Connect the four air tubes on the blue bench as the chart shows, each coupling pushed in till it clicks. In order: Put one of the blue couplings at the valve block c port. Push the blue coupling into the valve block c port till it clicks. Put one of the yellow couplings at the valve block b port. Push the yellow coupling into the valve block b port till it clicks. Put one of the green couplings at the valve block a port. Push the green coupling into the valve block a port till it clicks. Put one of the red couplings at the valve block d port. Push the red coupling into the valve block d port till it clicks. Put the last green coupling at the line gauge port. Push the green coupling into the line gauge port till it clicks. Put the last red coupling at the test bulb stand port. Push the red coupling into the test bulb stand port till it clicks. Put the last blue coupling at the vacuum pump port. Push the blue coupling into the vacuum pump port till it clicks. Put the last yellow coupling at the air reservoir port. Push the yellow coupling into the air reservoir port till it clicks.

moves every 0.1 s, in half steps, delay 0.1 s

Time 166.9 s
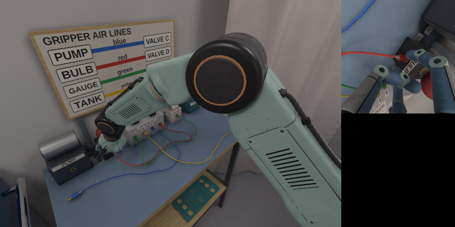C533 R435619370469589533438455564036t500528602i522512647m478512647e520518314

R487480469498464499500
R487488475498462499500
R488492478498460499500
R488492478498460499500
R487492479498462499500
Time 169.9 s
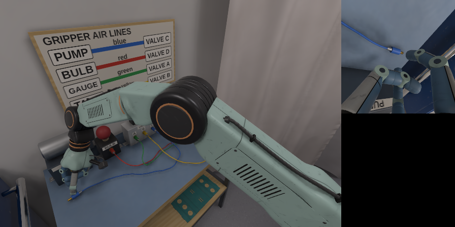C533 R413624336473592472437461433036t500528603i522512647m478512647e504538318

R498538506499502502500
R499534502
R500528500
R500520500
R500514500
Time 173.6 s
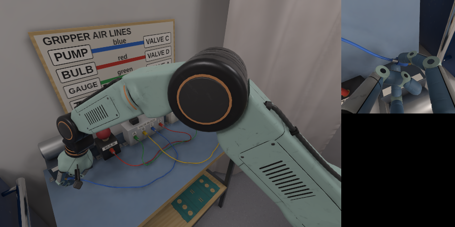C533 R413616338461592503408461506019t500528601i512502642m489501642e512523309

R500484500500538500500
R501484503502538501500
R499484502502538501500
R499484502500538500500
R498484504501538498500
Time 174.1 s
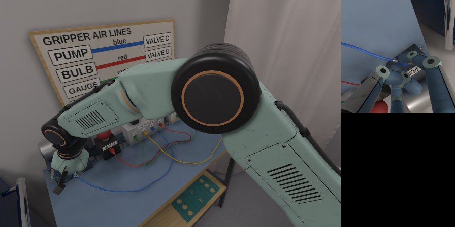C533 R413612338464592516416460537019t500528601i512502642m488501642e513521305

R497486507501536498500
R494488510500534500500
R491492511500532500500
R488496514500528500500
R486500518500518500500
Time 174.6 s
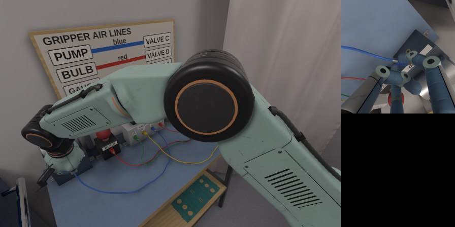C533 R412608341472592527432461562019t500528601i512502642m488501642e510523304

R483506519500510500500
R488504514
R496502505
R502500501502500501500
hold
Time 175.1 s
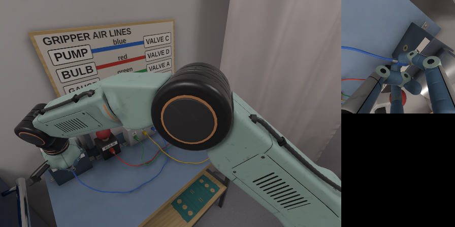C533 R409609345474592529439461569019t500528601i512502642m488501642e506527305

hold
R499524497
R499550497
R499564497
R498564499
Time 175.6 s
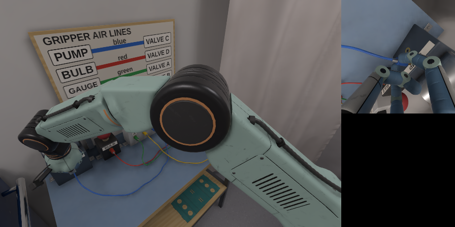C533 R409614344474592530439460568019t500528601i512502642m488501642e505529305

R491548505
R486530512
R486514514
R488504512
R491500511
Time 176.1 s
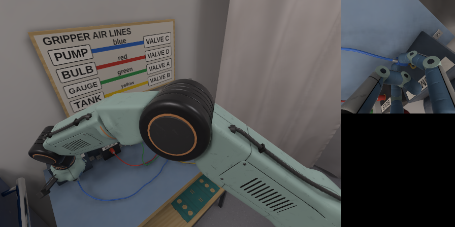C533 R407625346474592530439461568019t500528601i512502642m488501642e501535306

R490500513
R490500513
R489500511
R488500512
R488500514
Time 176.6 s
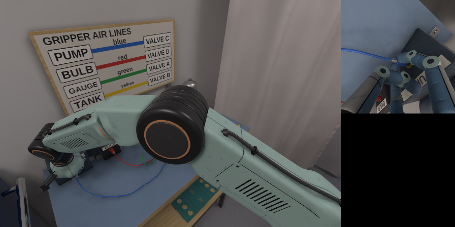C533 R405625349474592530439461568019t500528601i512500642m488499641e499538308

hold
hold
R500500500
R504500495
hold
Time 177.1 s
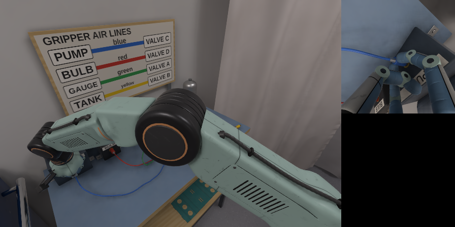C533 R404625350474592530439461568019t500528601i512499641m488497641e498539308

hold
hold
hold
Rt500500502i500503498m499503499
Rt500499500i508505499m492505499
R500500500i508505499
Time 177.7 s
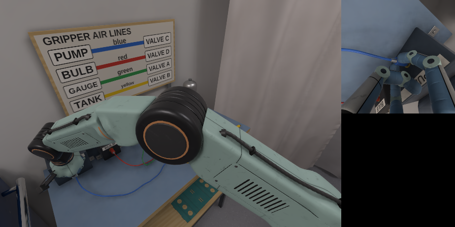C533 R404625349474592530439460568019t500528601i512501641m488499641e499538308

Rt500500499i509504498m492504498
Ri506505502m493507503
Ri501504504m498506505
Rt500500501i495502504m503504504
Ri495501503m504502503
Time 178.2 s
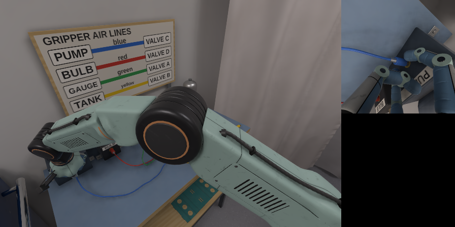C533 R404625349474592530439460568034t500528601i522508642m478508643e499538308

Ri498501503m503501502
Rt500500501
hold
hold
R508502492503500503500
R514506486504500506500
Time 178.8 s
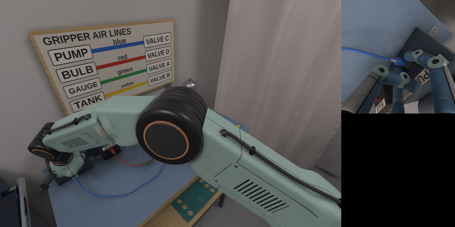C533 R404625349474592530439460568031t500528602i519510646m482510646e499538308

R516506483506500507500i499500500
R514504486505500504500
R508502492503500503500
R503500497
hold
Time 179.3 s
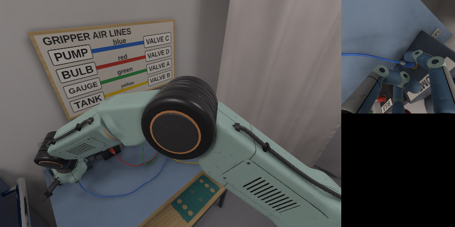C533 R407626346470589534441455567031t500528602i518510646m482510646e502533306

hold
Ri491495501m508495501
Ri489494499m511494499
Ri488493497m512493498
Ri490494496m511494496
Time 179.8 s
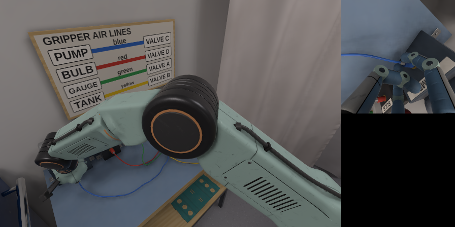C533 R407626346469589534441454567020t500528602i511506647m489506647e502533306

Ri488494494m512493494
Ri485493492m515493492
hold
Rt500500499m514495493
Rt500500498i486496493m514496493
hold
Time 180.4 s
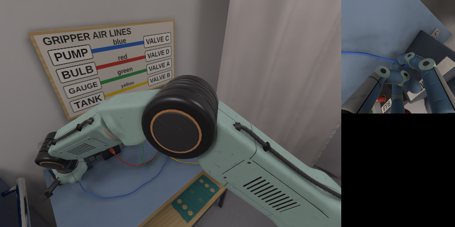C533 R407626346469589534441454567015t500528602i509502646m491502646e502533306

hold
R496496505
R490494513
R487494516
R486496518
R484496517
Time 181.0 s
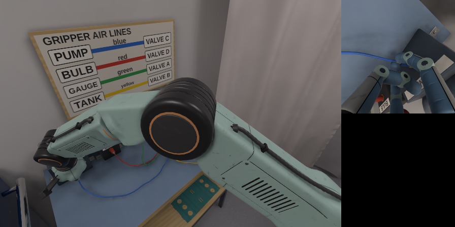C533 R406625348470589533441455567015t500528600i509497645m491498645e501534306

R483498519
R483498521
R483500521i487507497m513508497
R483498519i486508497m514508497
R485498515i486508496
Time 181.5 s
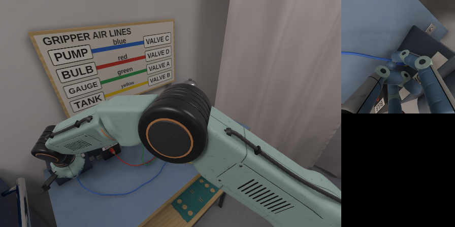C533 R403625350470589533441455567021t500528600i509490642m491490642e500537308

R486498518m514509497
R488500519t500500501
R488502519
R487502516
R486502514
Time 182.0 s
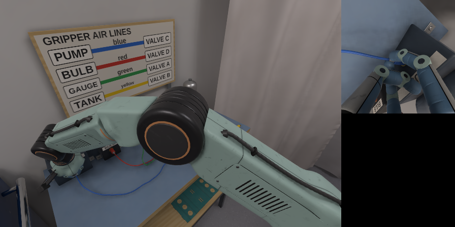C533 R403625351470590533441455567025t500528601i509486641m491486641e499539308

R486502512
R496500505
R506500496
R512502488
R512502486
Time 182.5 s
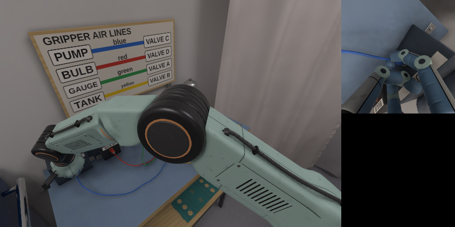C533 R404625351470589533441455567021t500528601i509490642m491490642e500537308

R508500490
R503500497i485500493m514500493
Rt500500501i485498492
Ri485497492m514497492
Ri504503500m495504500
Ri508505500m492505500
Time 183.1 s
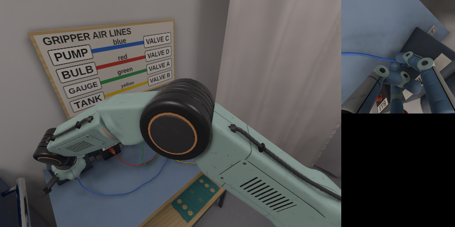C533 R405625349469589534441454567015t500528602i509498645m492499645e501534307

Rt500500499i508505500m492505500
Rt500500498i508505499m492505499
Ri509508500m491508500
Ri506508501m494508501
Ri503507502m497506502
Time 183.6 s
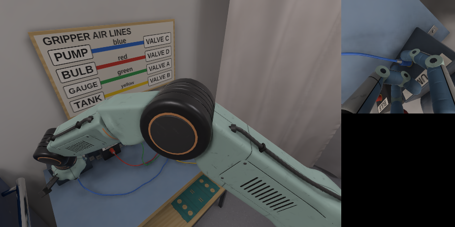C533 R405625348469589534441455567029t500528601i519505644m482505644e501534307

Rt500500501m499503502
Rt500500502
hold
Rm501501500
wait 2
R513486501
R532470502
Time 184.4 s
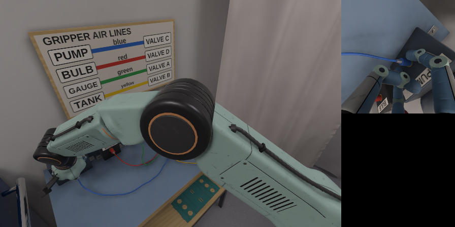C533 R405625348469589534441454567036t500528602i522512646m479513647e501534307

R557462513
R578466526
R594470535
R600474540499504497500
R602480542499510497500
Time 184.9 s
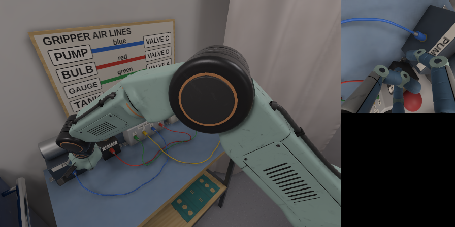C533 R422617353469589534441454566036t500528602i522512646m479513647e514520307

R601484544499514497500
R601486544499520497500
R601488544499528497500
R596490544499534497500
R594490546499536497500
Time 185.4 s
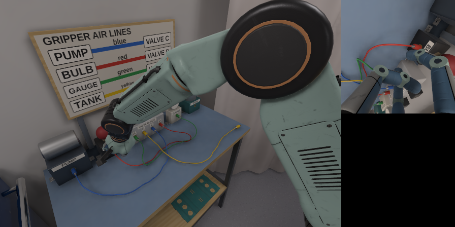C533 R450612365475589537452455575036t500528602i522512646m479513647e530509308

R589492541499538497500
R585494540499538497500
R584496542499540497500
R584496542497540497500
R586496542496540498500
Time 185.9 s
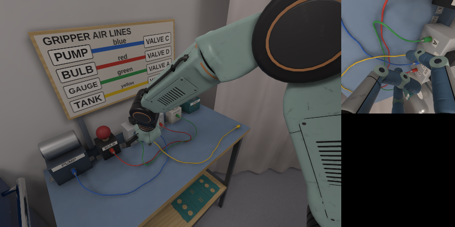C533 R475610376490590542480457588036t500528602i522512646m479513647e539505308

R586496542498540499500
R586498542499538497500
R587500541499538497500
R584500542498538499500
R586498542498540499500
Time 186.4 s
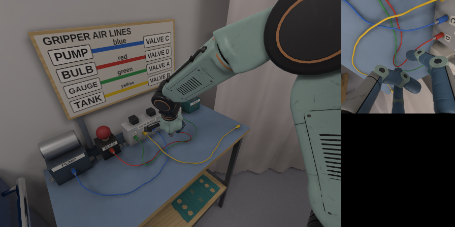C533 R499610388505591540513459590036t500528602i522512646m479513647e544503310

R584500544499540497500
R584502542501538498500
R584502544500538500500
R587502545498538499500
R584504544498538499500
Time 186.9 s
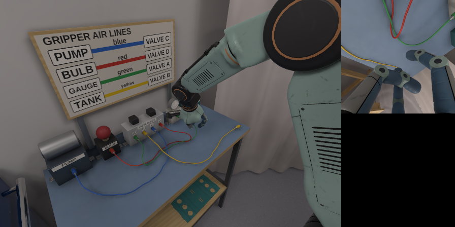C533 R523610399519592534545461580036t500528602i522512646m479513647e547504315

R586506542500538500500
R589508546500536500500
R595508548500532500500
R598510550500528500500
R598512550500524500500
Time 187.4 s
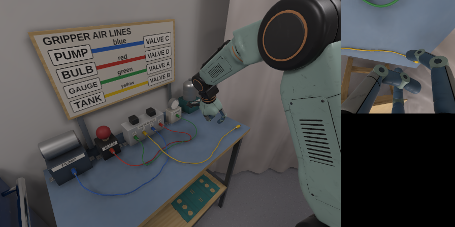C533 R547612411528593525570463561036t500528602i522512646m479513647e550508325

R597516549500518500500
R593520547500510500500
R581524540501504498500
R569526533501502498500
R545528523
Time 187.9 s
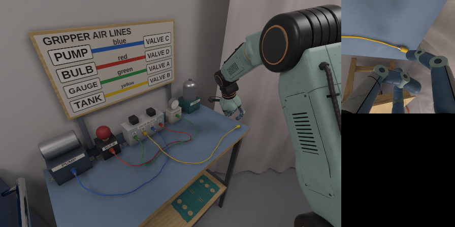C533 R573617424531593520578464551036t500528602i522512646m479513647e557513337

R525528513
R511518505
hold
R500500500
hold
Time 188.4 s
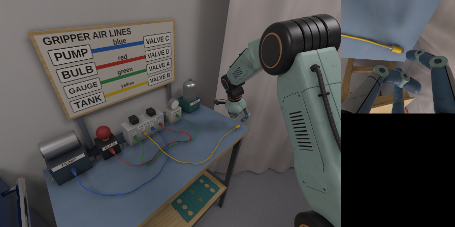C533 R580622427531593520578463551036t500528602i522512646m479513647e559516342

R500502500
R501516498
R502530494502498501500
R502538494
R501536498
R500532500
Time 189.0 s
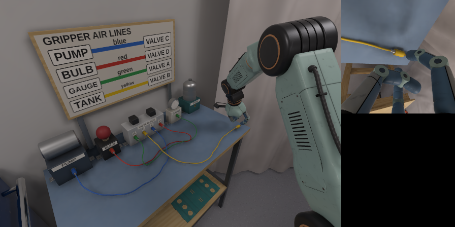C533 R580627426531593521578463551036t500528602i522512646m479513647e559518343

R500528500
R500520500
R498514499
hold
R500502500
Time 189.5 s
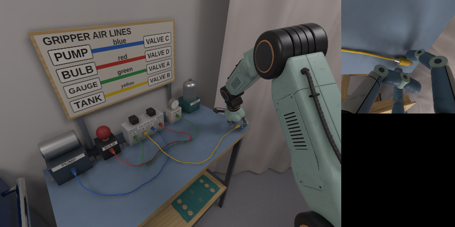C533 R580634426531593521578463551036t500528602i522512646m479513647e559521346

hold
hold
Ri491495500m508495500
Ri484491493m515491494
Ri482490491m517490491
Ri483491490m517490490
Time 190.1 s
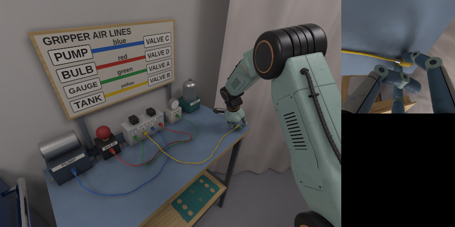C533 R580634426531593521578463551022t500528602i512506644m487507645e559521346

Ri483493489m517492489
Ri482495489m518495489
Ri482497489m519497489
Rm519498489
Rt500500498
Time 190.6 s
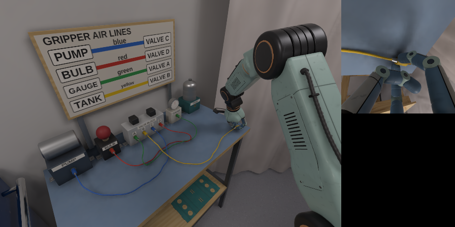C533 R580634426531593521578463551019t500528601i512501642m488502643e559521346

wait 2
R497482503
R493460506500498500500
R480442516500492500500
R468436526500486500500
R467448527500476500500
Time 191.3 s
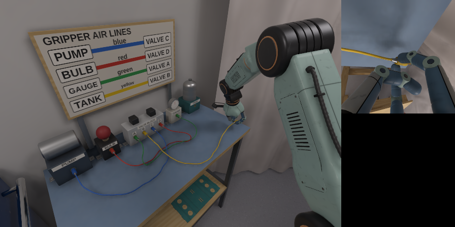C533 R577625429530593522575463554019t500528600i512501642m488502643e559518344

R473464523500468500500
R476474520500464500500
R480480518500462500500
R480484518499462502500
R480486516499462502500
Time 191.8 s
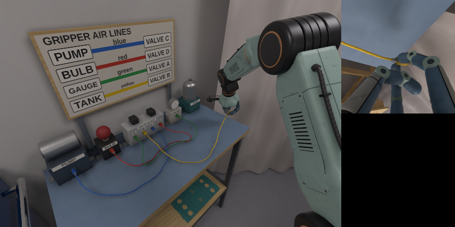C533 R570616435522593530555463575019t500528600i512501642m488502643e558516340

R480488518500462500500
R480488518500464500500
R480488518499464502500
R480488518501462503500
R480490518502462501500
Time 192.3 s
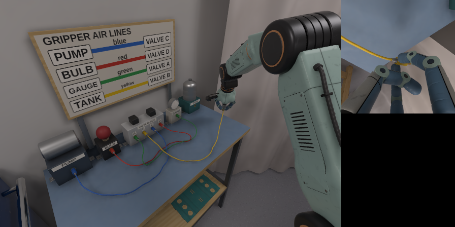C533 R564613440510593535526463589019t500528600i512501642m488502643e559515340

R479490519500462500500
R479492519500462500500
R479492519500462500500
R479492519500464500500
R479494519499464502500
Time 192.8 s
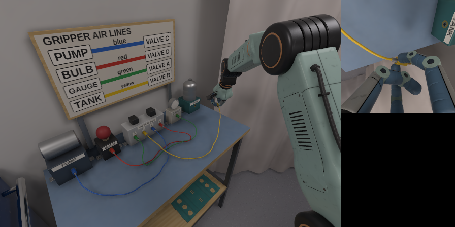C533 R558610445498593537493463593019t500528600i512501642m488502643e560517342

R479494519501462503500
R478492521502462501500
R479494519500462500500
R476496520500462500500
R476498522499464502500
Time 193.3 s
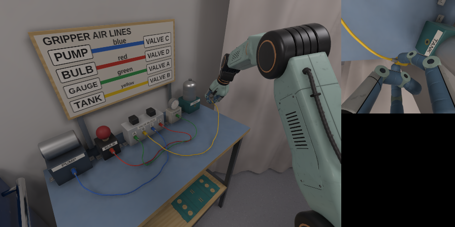C533 R551608450485593533461463585019t500528600i512501642m488502643e561521347

R471496527499464502500
R467498532502468501500
R464500535502474501500
R467504532500484500500
R473506528
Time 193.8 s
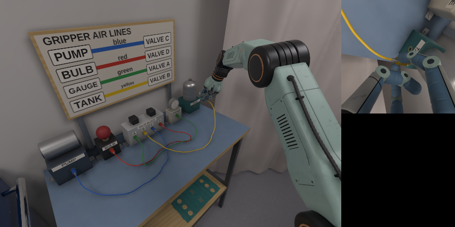C533 R543608458476593528439463570019t500528600i512501642m488502643e561530355

R485504515
hold
R500500500
hold
R500504500
